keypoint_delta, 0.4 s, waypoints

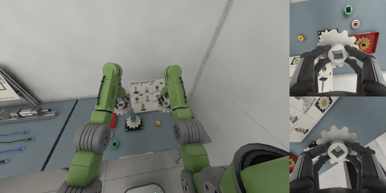R 155 518 477, 1 100 0, 86 -1 -51, 33, tips 19 -24 145, 18 25 146, -18 24 146, -18 -24 145. L -161 490 441, 0 100 -1, -100 0 -1, 32, tips 20 23 145, 18 -24 145, -18 -24 145, -18 24 145. Base. Camera 762, 0 68 73, 100 0 0

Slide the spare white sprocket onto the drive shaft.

R501500500512499493487500507t499528487i502460479m502462481r502537482 L566502514516499504486499499t498475489i501538480m501538481r501462481 B500500500
